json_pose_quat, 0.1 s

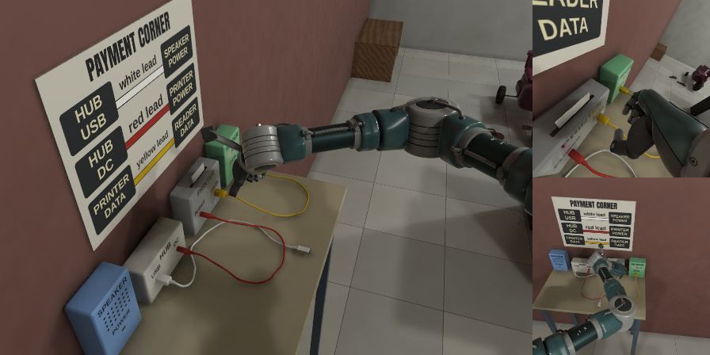R 689 -289 75, 33 10 -94, 28 -96 0, 17, tips 17 25 106, 17 70 108, 6 44 74, -10 41 66, -21 39 60. Base. Camera 286 395 702, 34 -72 -61, -90 -43 0
{"arm": {"position": [0.689, -0.289, 0.075], "rotation": [0.024, -0.975, -0.139, -0.173], "gripper": 0.017, "thumb": [0.017, 0.025, 0.106], "index": [0.017, 0.070, 0.108], "middle": [0.006, 0.044, 0.074], "ring": [-0.010, 0.041, 0.066], "little": [-0.021, 0.039, 0.060]}, "base": [0.000, 0.000, 0.000]}

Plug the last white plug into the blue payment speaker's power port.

{"arm": {"position": [0.667, -0.285, 0.085], "rotation": [0.047, -0.949, -0.263, -0.168], "thumb": [0.017, 0.024, 0.107], "middle": [0.006, 0.044, 0.073], "ring": [-0.010, 0.041, 0.065]}}
